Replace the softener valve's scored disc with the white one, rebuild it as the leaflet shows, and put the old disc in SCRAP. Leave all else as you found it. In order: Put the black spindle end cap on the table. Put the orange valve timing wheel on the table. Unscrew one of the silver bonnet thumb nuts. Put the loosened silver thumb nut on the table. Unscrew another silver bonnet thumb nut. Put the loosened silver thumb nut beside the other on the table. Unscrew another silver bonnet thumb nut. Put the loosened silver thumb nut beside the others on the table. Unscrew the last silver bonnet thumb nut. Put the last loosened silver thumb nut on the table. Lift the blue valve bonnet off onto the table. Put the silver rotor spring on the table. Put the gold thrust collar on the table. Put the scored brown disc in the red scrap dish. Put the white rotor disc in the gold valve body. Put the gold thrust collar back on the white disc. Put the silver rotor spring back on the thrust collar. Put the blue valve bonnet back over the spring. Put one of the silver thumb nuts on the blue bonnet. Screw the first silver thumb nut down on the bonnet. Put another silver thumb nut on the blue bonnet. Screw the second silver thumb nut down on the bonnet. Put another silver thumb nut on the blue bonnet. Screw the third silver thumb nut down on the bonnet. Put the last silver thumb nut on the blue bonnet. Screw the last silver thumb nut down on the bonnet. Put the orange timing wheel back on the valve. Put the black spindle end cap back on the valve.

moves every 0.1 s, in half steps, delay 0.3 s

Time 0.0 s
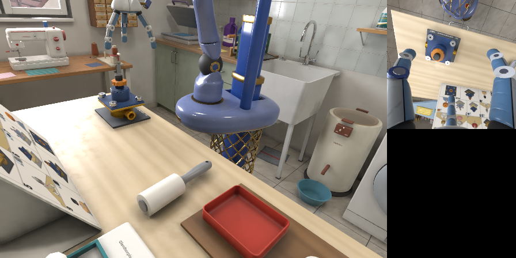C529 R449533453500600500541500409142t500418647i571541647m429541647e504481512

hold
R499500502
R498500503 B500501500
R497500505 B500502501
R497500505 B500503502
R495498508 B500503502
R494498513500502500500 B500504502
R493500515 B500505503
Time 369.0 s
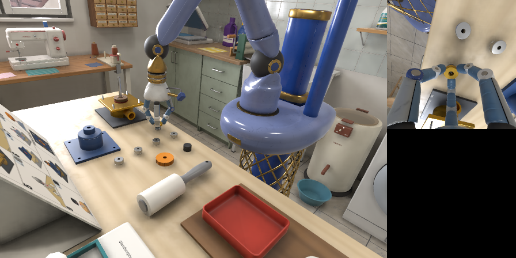C529 R474595435501600501417501444024t500479646i518510646m483509646e525470447

R500500500
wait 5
Ri492494496
Rt500504499i496497499m504498499
Rt500499500i500500501m500500501
Ri501501500m499500500
Rt500498499i501501499m499501499
Rt500498500i502501499m498501499
Rt500497500i503501500m497502500
Rt500493500i507504500m491505500
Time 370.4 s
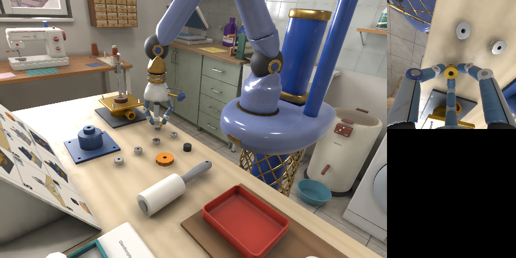C529 R474596435501600501417501444028t500477646i520511646m482510647e525470447

Rt500494500
hold
Ri502502500m498502500
hold
hold
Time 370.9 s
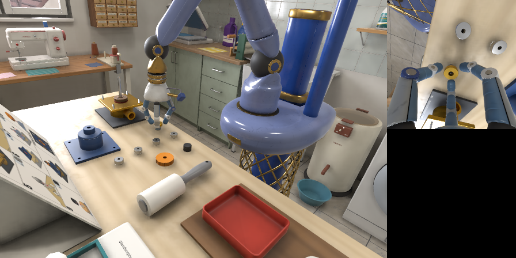C529 R474596435501600501417501444043t500470646i525514646m474514647e525470447

R500494500t500496500i504502500m497502500
R500488500t500490500i508505500m492505500
R502478501i508505500m492505500
R500468500
R499454502
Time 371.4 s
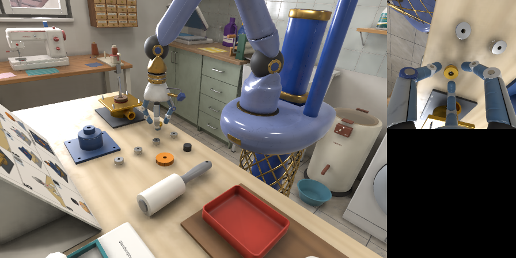C529 R474595435501600501417501444049t500467646i528516646m472516647e525470447

R499444502
R496434502m499500500
R492426505
R482424510
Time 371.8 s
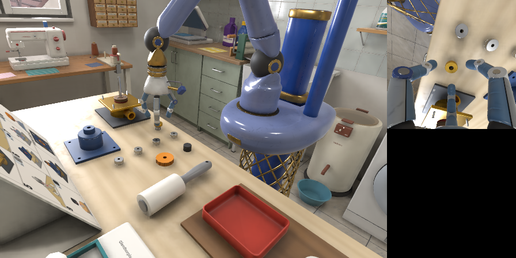C529 R474585435500600501417501444065t500460646i535520646m465520647e532467448

R472428518
R461436525
R452442531
R443452535
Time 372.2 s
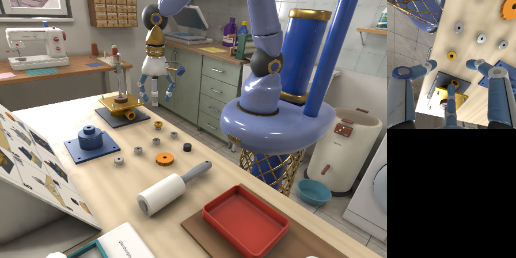C529 R471571437500600501417501444065t500460646i535521646m465520647e538464451

R438464539
R434478541
R431488542
R430494543
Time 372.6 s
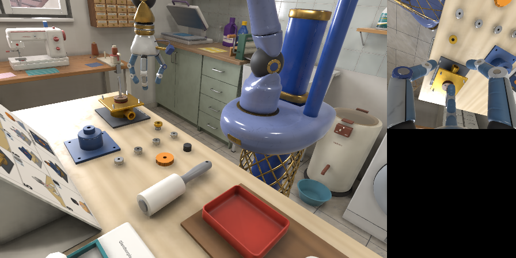C529 R461559443501600500417501444065t500460646i535521646m465520647e534465452

R429500545
R433510543
R440524538
R463546524
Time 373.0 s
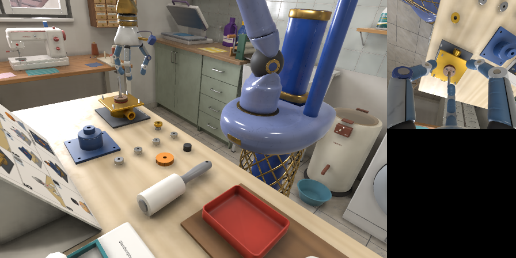C529 R446557453501600501417501444065t500460646i535521646m465520647e522472454

R487566509
R500568500
R501562498
R500548500
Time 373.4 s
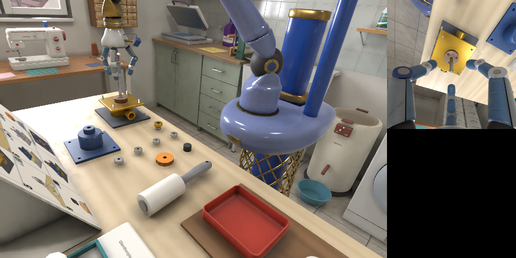C529 R436564459502600500417502444065t500460646i535521646m465520647e513478456

R502538501
R502524501
R501514498
R501506498
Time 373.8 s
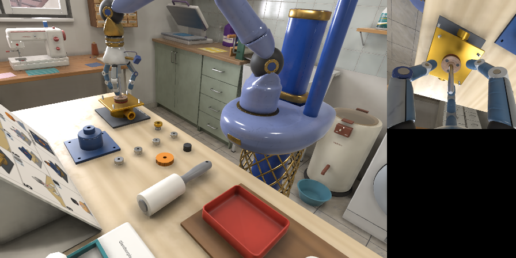C529 R436576459501600501417501444065t500460646i535521646m465520647e510481456

R500502500
hold
hold
hold
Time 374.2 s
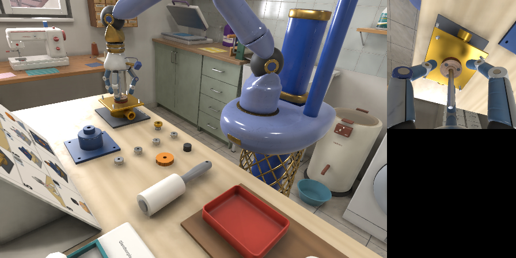C529 R436579459501600501417501444065t500460646i535521646m465520647e509481455

R500500500
R500504500
R500506500
R500508500
R500510500
R500512500
R500510500
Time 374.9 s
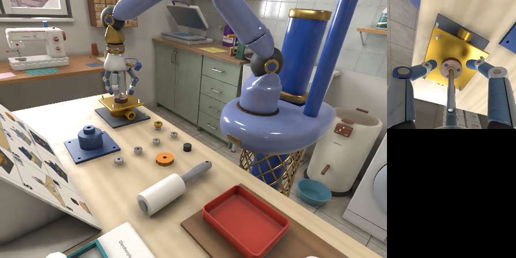C529 R436580459501600501417501444065t500460646i535521646m465520647e509482455

R500508500
hold
hold
hold
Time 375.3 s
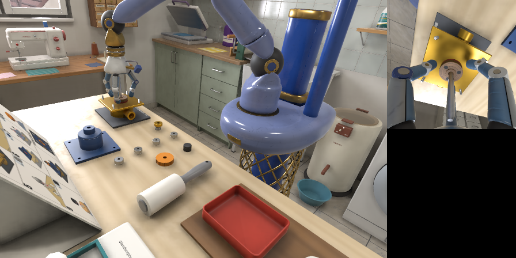C529 R436582459501600501417501444065t500460646i535521646m465520647e508482456

hold
Rt500504500i496498500m504498500
hold
Rt500504500i496498500m504498500
Rt500504500i496497500m505497500
Rt500504500i496497500
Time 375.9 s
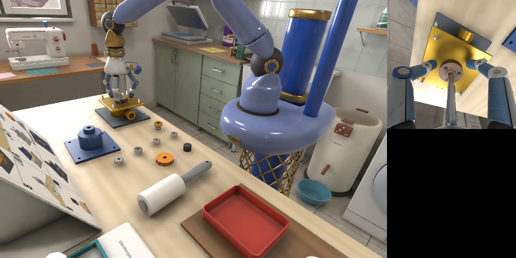C529 R436583459501600501417501444062t500461646i534520646m466519647e508482455

Rt500504500i496497500m504497500
Rt500504500i496498500m504497500
Rt500504500i496498500m505498500
Rt500499500i496498500m505498500
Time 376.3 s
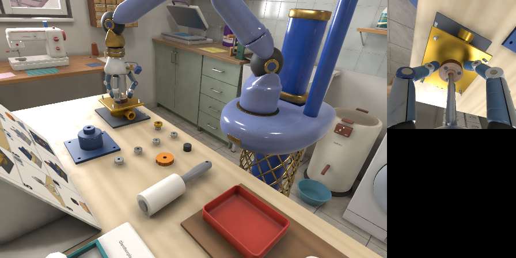C529 R436583459501600501417501444050t500467646i528516646m472516647e508482455

R500500500t500502500i497498499m504498499
Rt500506498i492495497m508495496
Rt500511497i487493495m513492494
Rt500511496i486493494m514492494
Ri487493495m513493495
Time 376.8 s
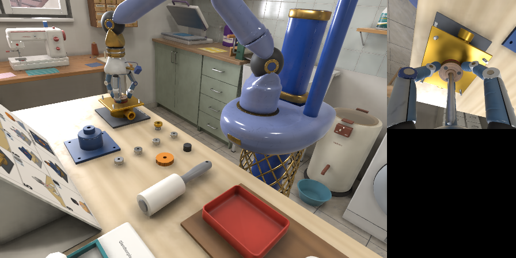C529 R436583459501600501417501444045t500468646i526515646m474515647e508482455

Rt500510497
hold
Ri487492495
hold
R500498500
R500494500
R500490500
R500488500
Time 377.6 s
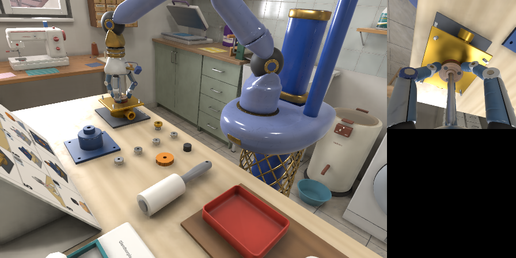C529 R436583459501600501417501444043t500469646i526515646m475514646e508482456

R500486500
R500486500
R502488501
R500488500
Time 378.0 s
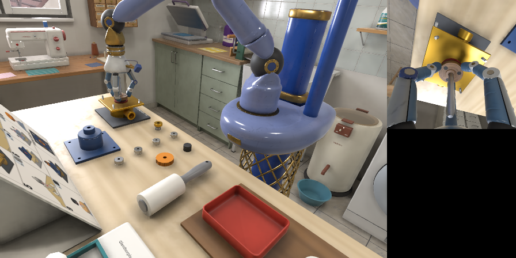C529 R436581459501600501417501444043t500469646i526515646m475514646e509482455

R500486500
R500486500
R500488500
R500488500i488492495m512492495
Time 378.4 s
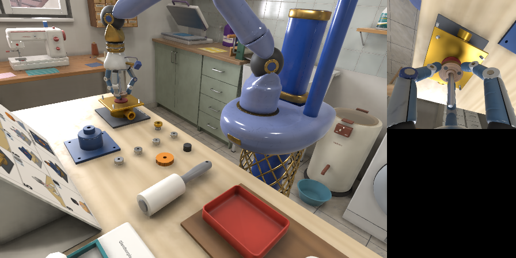C529 R436578459501600501417501444043t500469646i526515646m475514646e509481456

R500486500
R500486500
R499488502
R499490502
